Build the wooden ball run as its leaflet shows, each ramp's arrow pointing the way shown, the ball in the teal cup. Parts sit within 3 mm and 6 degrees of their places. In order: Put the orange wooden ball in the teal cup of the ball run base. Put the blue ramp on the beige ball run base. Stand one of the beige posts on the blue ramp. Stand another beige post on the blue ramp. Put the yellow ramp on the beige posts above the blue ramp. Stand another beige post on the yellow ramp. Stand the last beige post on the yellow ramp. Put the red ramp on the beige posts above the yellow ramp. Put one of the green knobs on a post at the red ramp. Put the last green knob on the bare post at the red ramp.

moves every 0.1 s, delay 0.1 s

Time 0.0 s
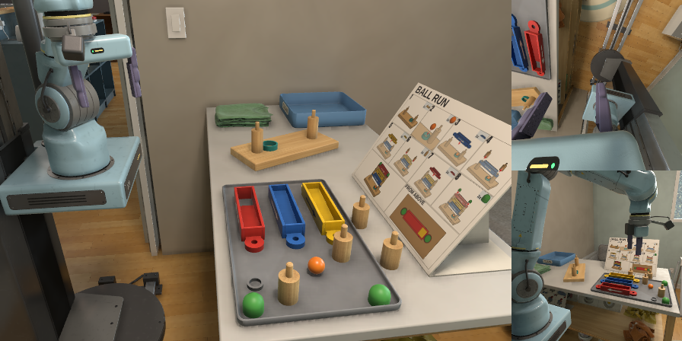C526 R434542396505600499420503441072e403468469

hold
B500495500
B500482500
B500468500
B500460500
B500464500
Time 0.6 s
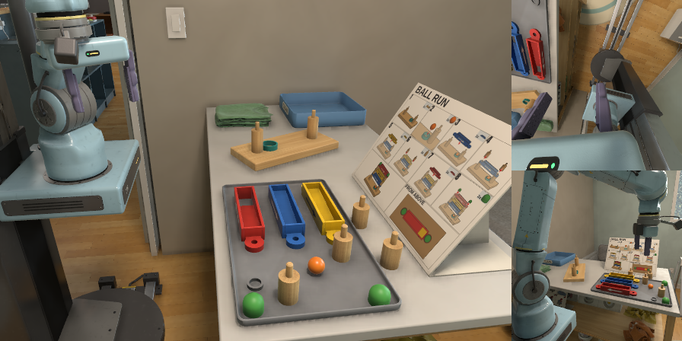C526 R436542385505600499420503441072e404468458

B500476500
hold
hold
hold
hold
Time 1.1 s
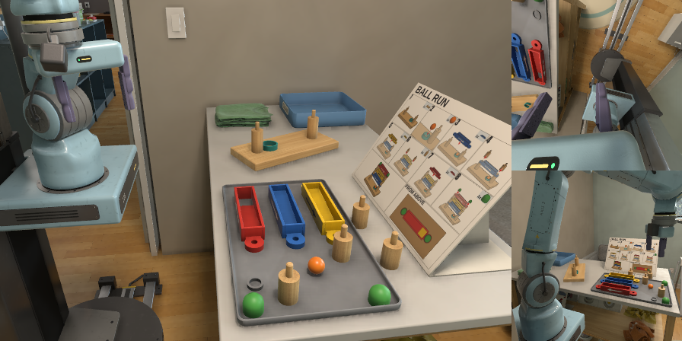C526 R436542379505600499420503441072e405468452

hold
hold
R512504501498498499478
R525508503496496497500
R537515504494495496500
R543519504493494495500
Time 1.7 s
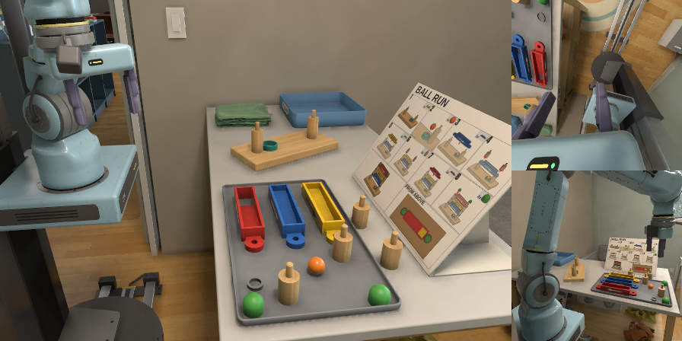C526 R444545380507600495422503438053e408468452

R547521504493493494500
R549523505493492493500
R549524505492492493500
R550525505492493493500
R549525505493493493500
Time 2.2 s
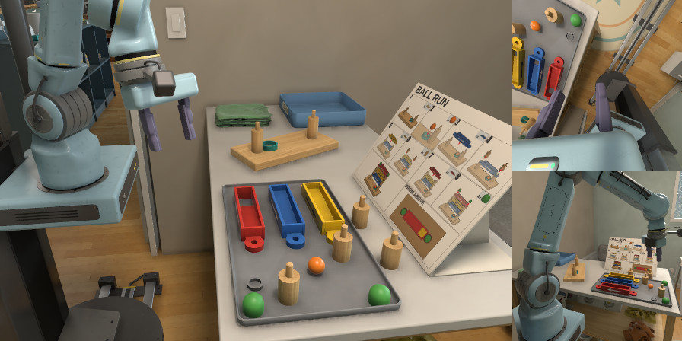C526 R469557382519597484431502427050e421472451

R547526505494493493500
R544527505494493493500
R544529506494493493500
R543530506495493493500
R543531507495493493500e522517483
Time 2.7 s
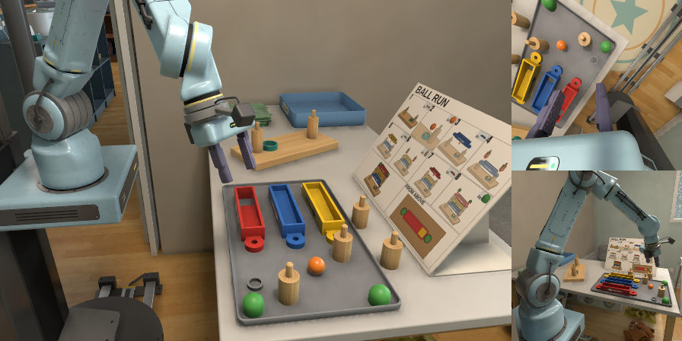C526 R494572385533591477441501419050e435480448

R541533505495494493500e520518479
R540537505495494493500
R539538504496494494500
R538538504496494494500
R529538503497495495500
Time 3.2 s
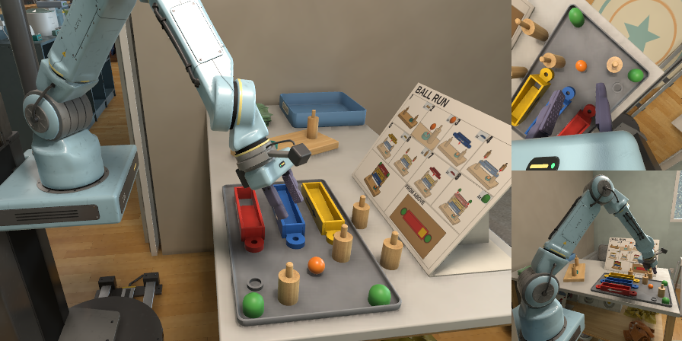C526 R516591388546585474450500413050e447492435

R519538502498497496500
R510530500499498497500
R504520499
R501509499
hold
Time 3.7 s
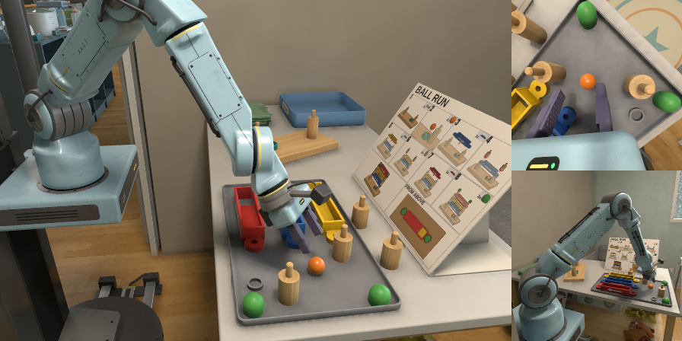C526 R523607389551582474454500411050e450502423

R500500500
hold
hold
hold
R503507498
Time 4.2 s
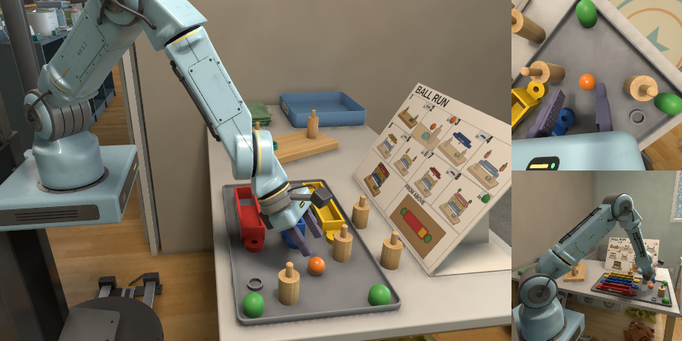C526 R523607389551582474454500411050e450502422

R506515496
R506521495500500501500
R504521496
R503518499
R502512501
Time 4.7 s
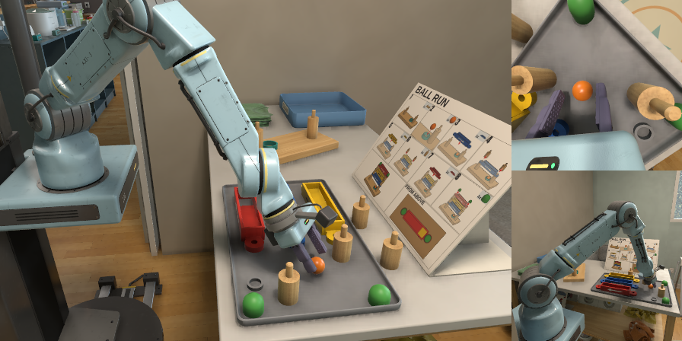C526 R526617387550583474454500411050e454510418

R502505504
R502501506
R502499505
hold
hold
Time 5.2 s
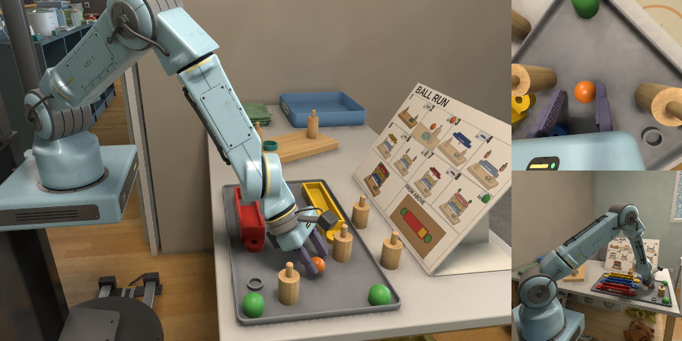C526 R527618389550582474454500411050e455511418

R500500499500500500460
R500500500500500500460
R500501500500500500460
R500501500500500500465
hold
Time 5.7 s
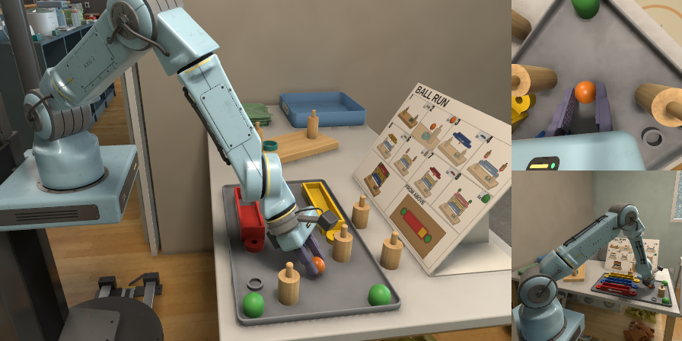C526 R527618389550582474454500411030e455511418

hold
hold
hold
R500488501500499500500
R500474504500498500500
R500461515500493500500
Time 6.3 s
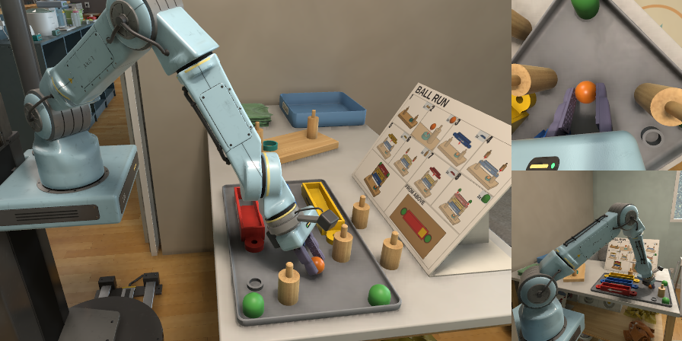C526 R527615389551582475455500411030e454507421

R500457527500487501500
R499458536500484502500
R498465541501484504500
R497474547502484506500e491478531
R496482552502484507500
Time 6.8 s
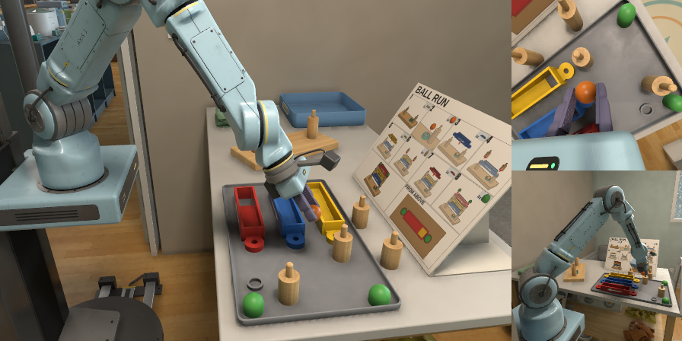C526 R526594406552584488479499402029e446491436

R494488553501485508500
R494488554500485508500
R494489555500485508500
R495491556500485509500
R495493557499485509500
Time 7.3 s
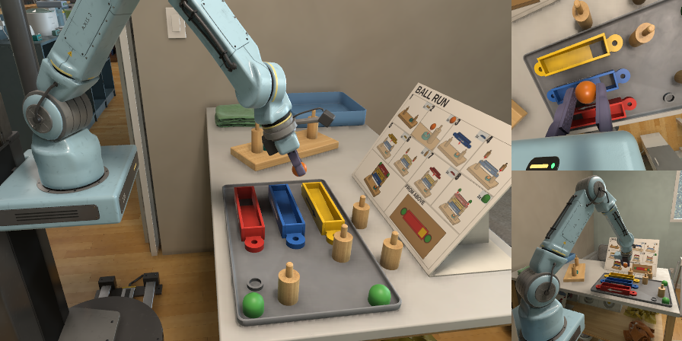C526 R523587436541591503508500400029e445485454

R495493557498485509500
R495493555498485508500e499497528
R496494555498485508500e499499525
R494495554497485508500e500500525
R493496555497484508500
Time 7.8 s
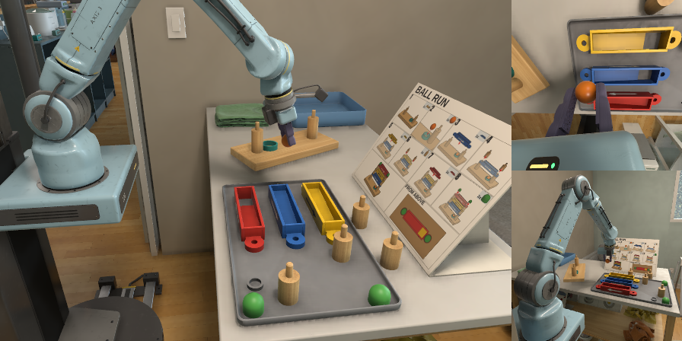C526 R520583466524597509536499407029e444483470

R494497554497484508500
R496499553496484508500
R496501553495484507500
R496503554495484507500
R496505555495483506500
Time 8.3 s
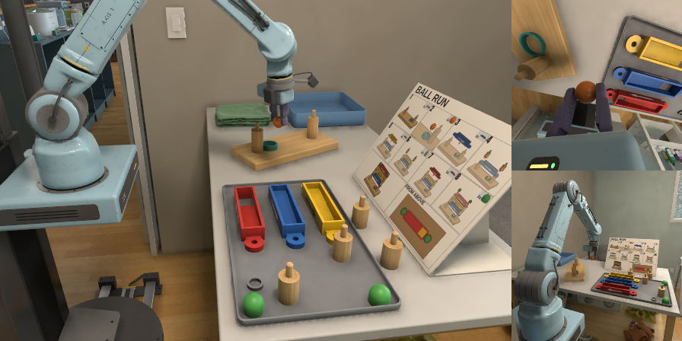C526 R517583496508600506563500422029e446487485

R496508553494483505500
R495516550495483505500
R496526546496483504500
R498535533497485502500e515523520
R498538523498488501500e515523514
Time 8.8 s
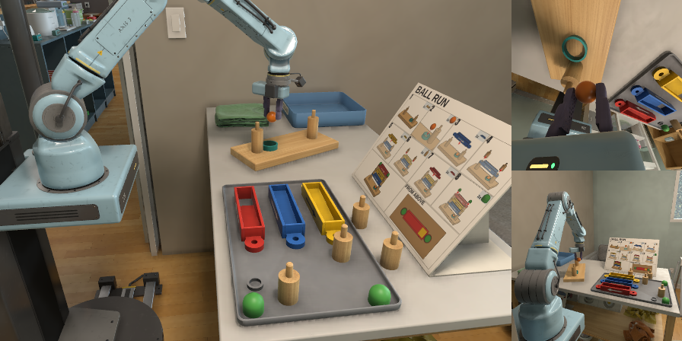C526 R515592523498600497584500446029e453498500

R499531512499492500500
R499520506500495500500
R499509502
R500504500
hold
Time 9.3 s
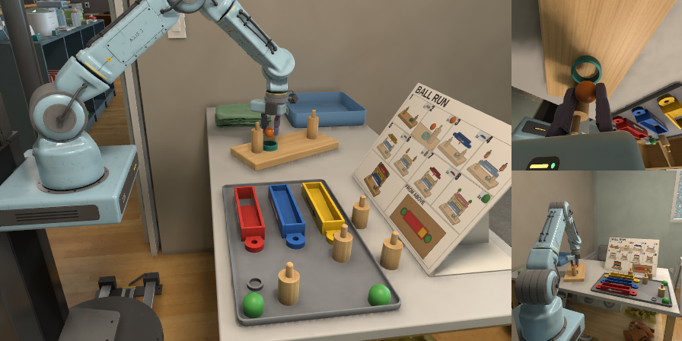C526 R514604527498600495590500456029e456504503

hold
R500499500
hold
hold
hold
R500507501
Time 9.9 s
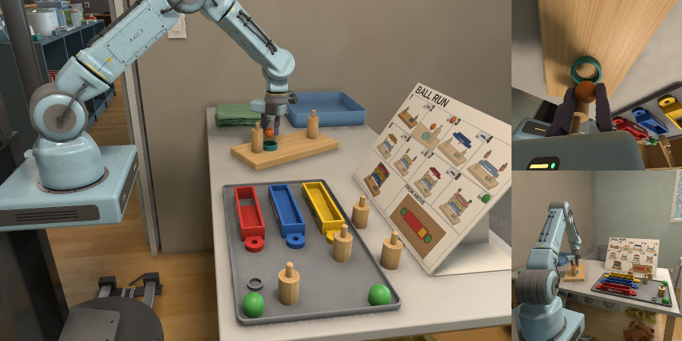C526 R514604527498600495589500455029e456503503

R500513503
R500516503
R500515501
R500512500
R500507500500499500515
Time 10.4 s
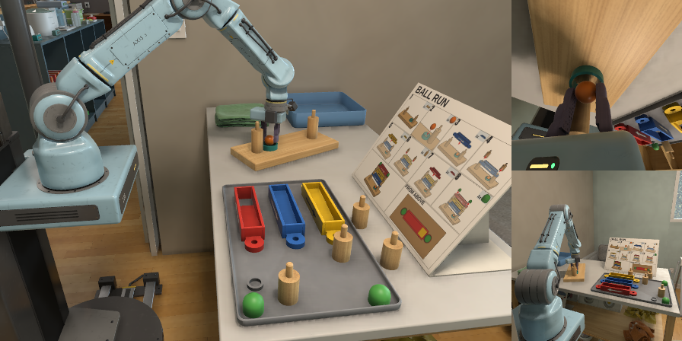C526 R514611528498600495589500455029e458508505

R499503500500499500503
hold
hold
hold
hold
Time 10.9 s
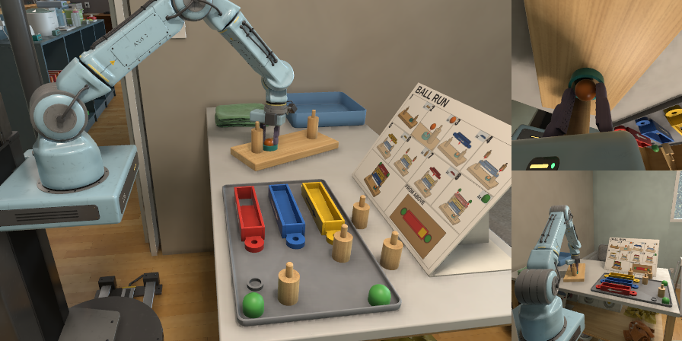C526 R514612528498600495590500456033e459508505

hold
R500498500500500500506
R500494500
R501485500
R502474499500500500528
R503460495500497500500
R503450490501493499500
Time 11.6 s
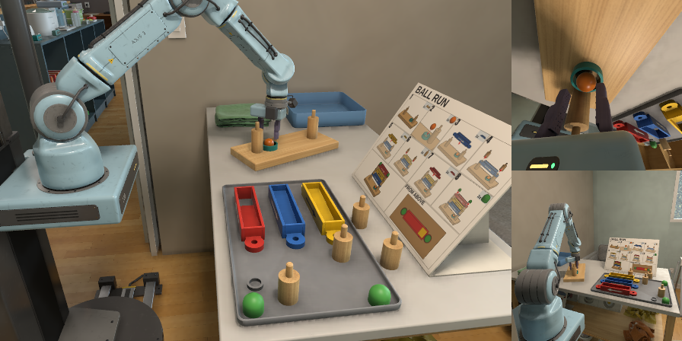C526 R514603528498600495590500457051e455502503

R503452481502490499500
R503459472504489499500
R505474461507490498500e493479460
R506488454509491497500e498485456
R507500452509493498500e502491457
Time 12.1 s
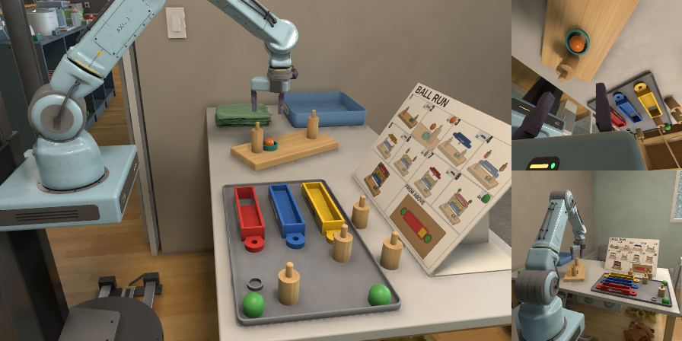C526 R516583513501600504596500474067e450490485

R507504451509493498500
R508508449510493498500
R508512449510493498500
R507514450509493499500
R505514450509492499500
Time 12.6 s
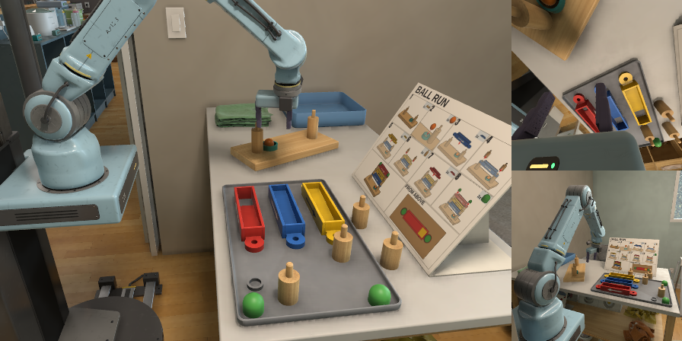C526 R521587486504598522599499487067e453491461

R505517450510492499500
R505519449510491500500
R505520450509491500500
R505521453508491500500e509529454
R505526457507492500500
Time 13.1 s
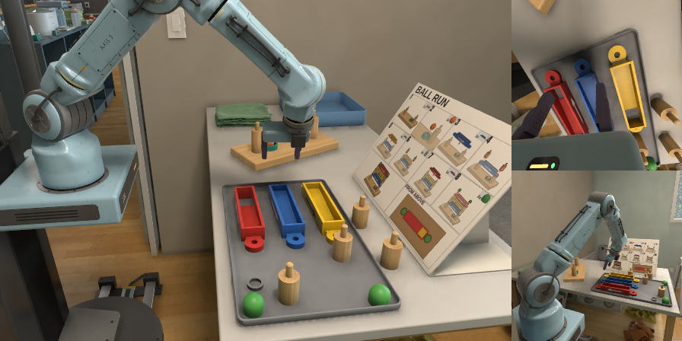C526 R523596459499592538600500503067e458503436

R505530465505493500500
R503524478502495500500
R501515486501497500500
R500507493
R500503498
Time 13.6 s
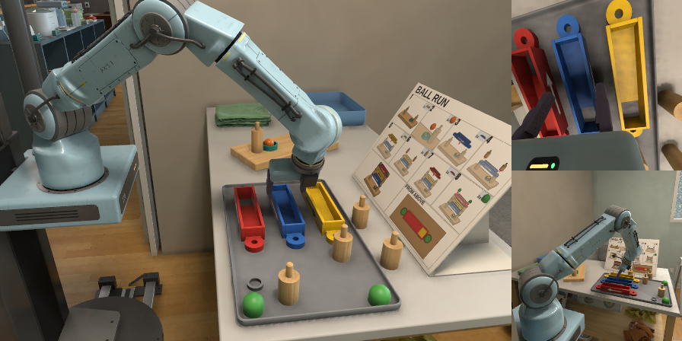C526 R525608444495589545599499513067e462514426

hold
hold
hold
R499507500499500500500
R498514500
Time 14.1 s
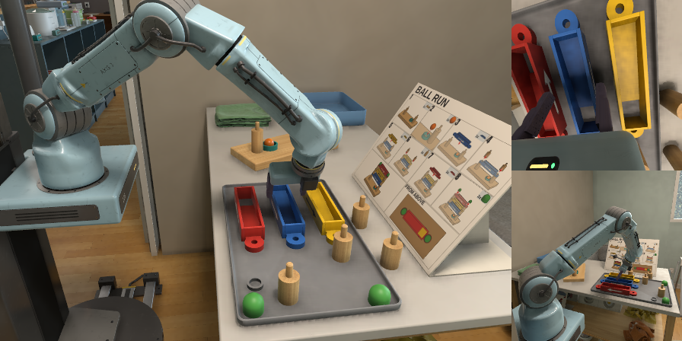C526 R525609444495590544599499513067e463514426

R497519501
R498519501
R498516501
R498510500499500500500
R496505499
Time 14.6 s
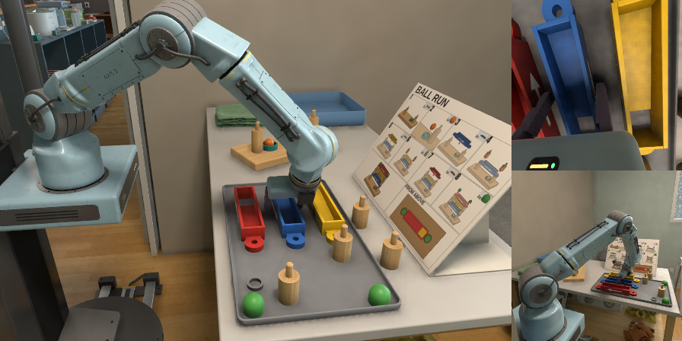C526 R524618444495590543599499513067e465518426

R495502499
hold
R499500500
R500500500500500500460
R499500500500500500460
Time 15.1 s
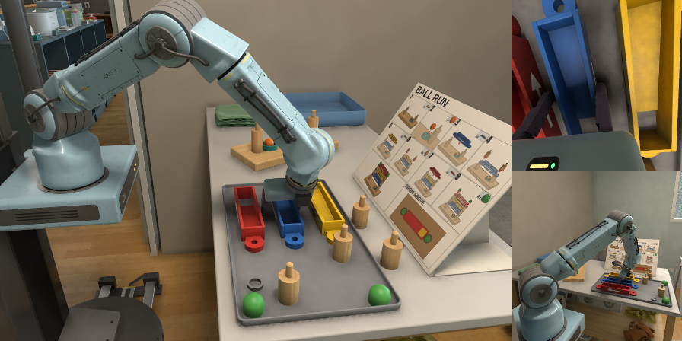C526 R522618444495590543599500513064e464518425

R499500500500500500460
R500500500500500500460
R500500500500500500490
R500500500500500500490
R500500500500500500490
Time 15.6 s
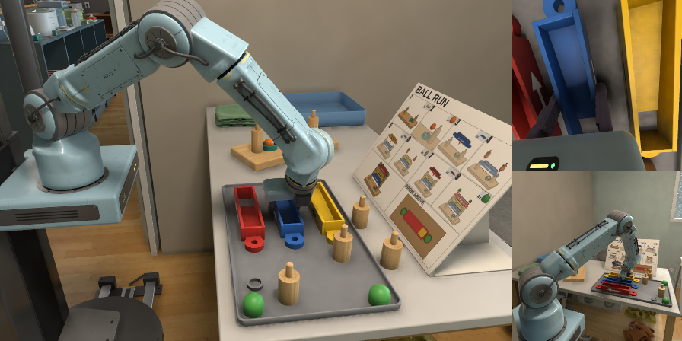C526 R522618444495590543599500513049e464518425

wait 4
R500487501
R500474504500501500500
R500465516500505500500
R501464528500509500500
R503468538500509500500
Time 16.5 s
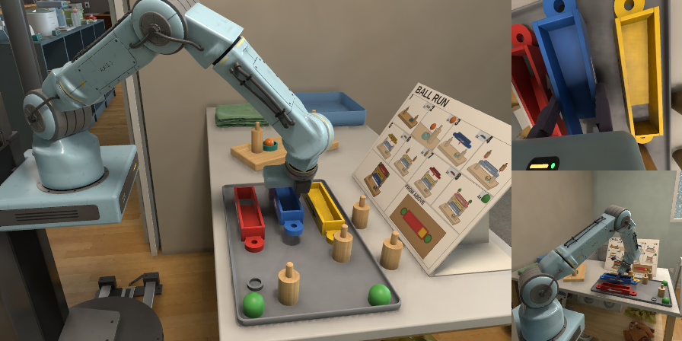C526 R522607449497590543600499508049e460508431

R504473544501508500500e494479524
R504475547501508500500e494481525
R503474546500509500500e493481528
R502476548500511500500e492481531
R502478550500512500500e492482532
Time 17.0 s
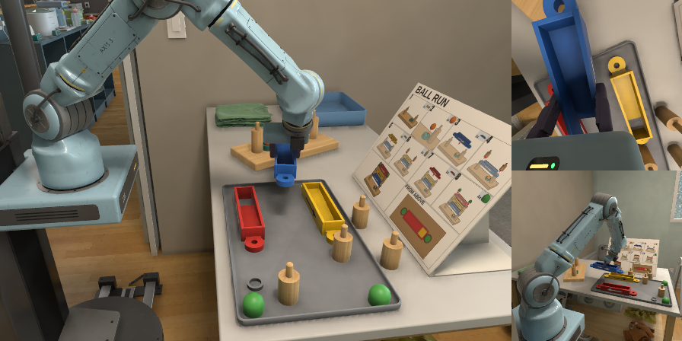C526 R524593473505590543600499491049e456497446

R501480552500514500500
R501483552500516500500
R501486550500517500500
R502488545500518500500
R503490539501518500500
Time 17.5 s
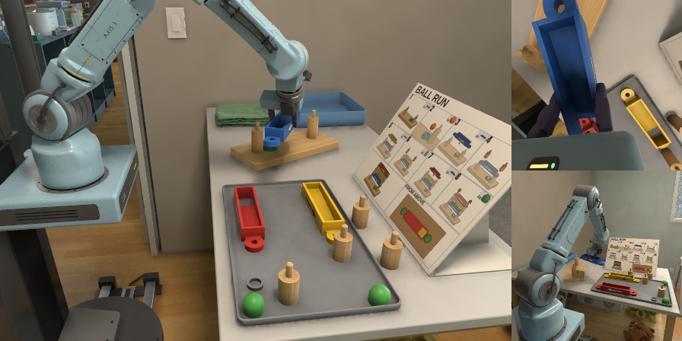C526 R525584498516590540594499465049e452490462

R505492534501518500500
R504494531500518500500
R502496531500518500500
R502496531500518500500
R503497530500518500500
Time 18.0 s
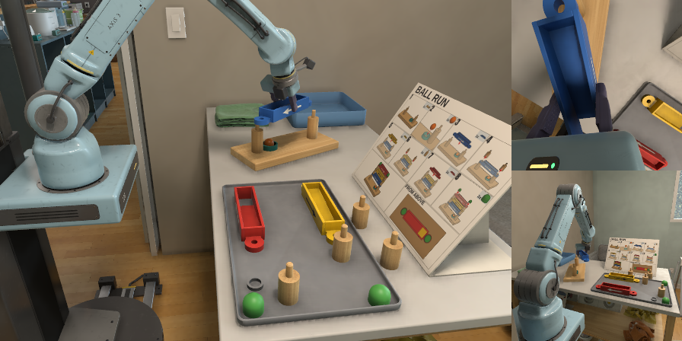C526 R526580518528590533576500435049e448488481

R502503530500517499500
R501511529500514499500
R501515521500509500500
R501514513500505500500
R500507505
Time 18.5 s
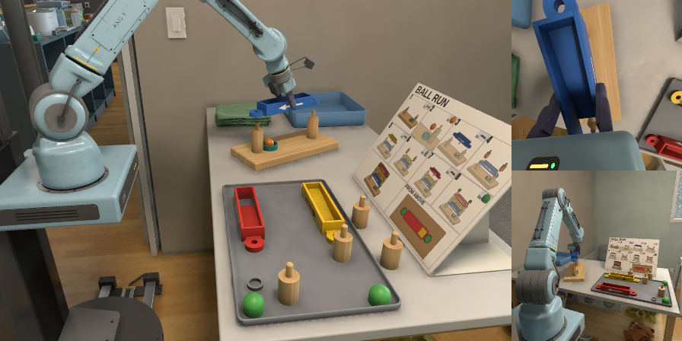C526 R528584533537590523555500416049e446492501

R499502502
hold
hold
hold
R501500500
R503503499
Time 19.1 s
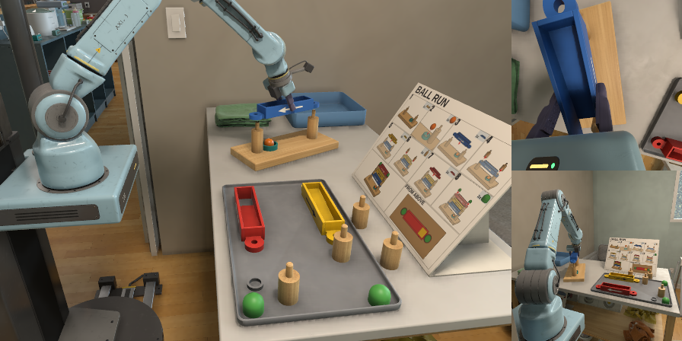C526 R527586534537590523554499416049e446492501

R503505499
R502505499
R500505500
R500505500
R500505500
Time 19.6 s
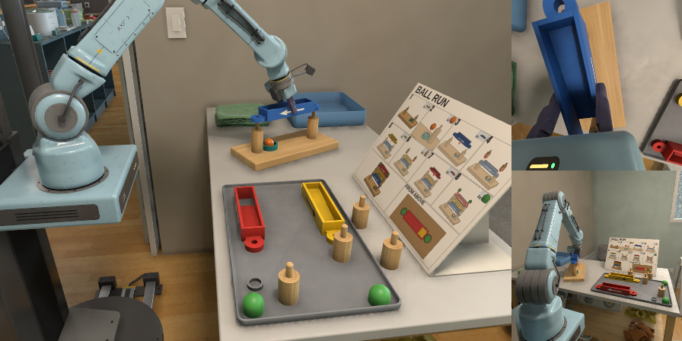C526 R529588534537590523554499416049e448494501

R500505500
R500505500
R500506500
R500506500
R500505500
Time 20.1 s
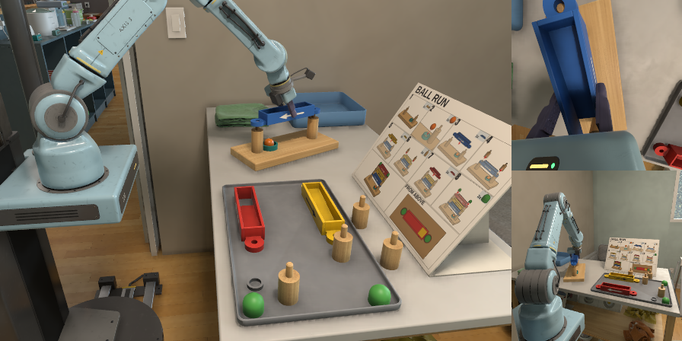C526 R529591534537590523554499416049e449495502

R499505500
R499504499
R499504499
R499504499
R499505499
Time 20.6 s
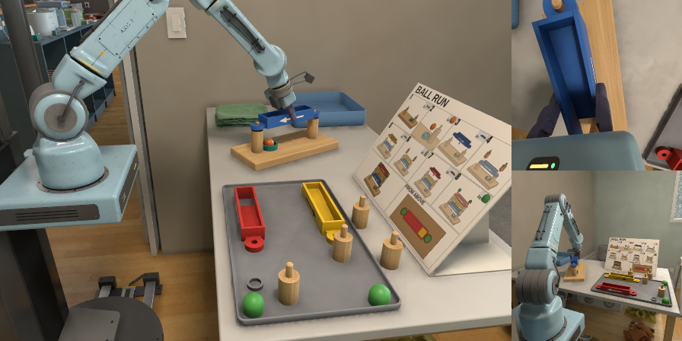C526 R529594534537590524554500416049e450496502

R499505499
R499504499
hold
hold
R500500500
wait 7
R500500500500500500515
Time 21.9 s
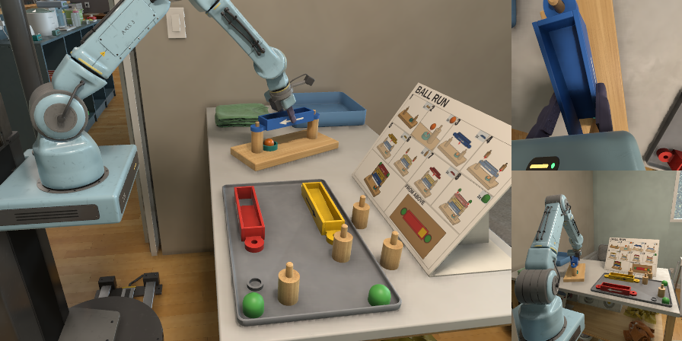C526 R529595534537590523554500416049e451497502

R500500500500500500510
hold
hold
hold
hold
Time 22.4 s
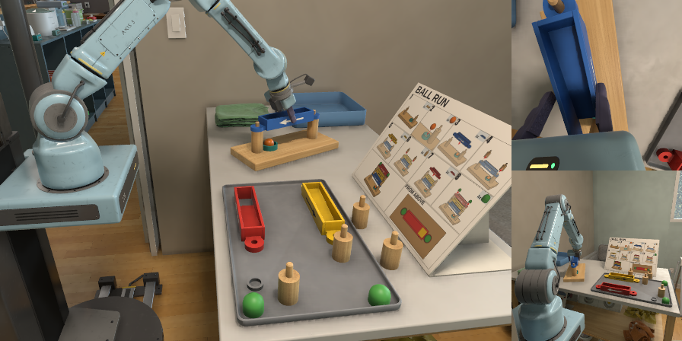C526 R529595534537590523554500416064e451497502

hold
hold
R499498499
R497490497
R496480492500501500495
